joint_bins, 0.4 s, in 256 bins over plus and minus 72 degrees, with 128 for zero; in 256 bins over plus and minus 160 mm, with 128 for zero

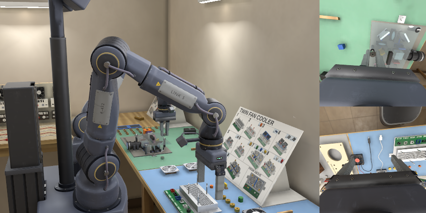R joints -14 6 -35 108 -18 61 -13, 360 -369 161, 0 0 -100, 0 100 0, 110. L joints 6 36 -30 80 0 58 61, 490 441 79, 0 0 -100, -100 0 0, 16. Torso joints 469. Base. Camera -62 -1230 605, 29 93 -21, 95 -30 0

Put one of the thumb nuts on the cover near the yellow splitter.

128 128 128 128 128 128 128 255 129 130 128 128 129 126 128 0 128 128 128 128
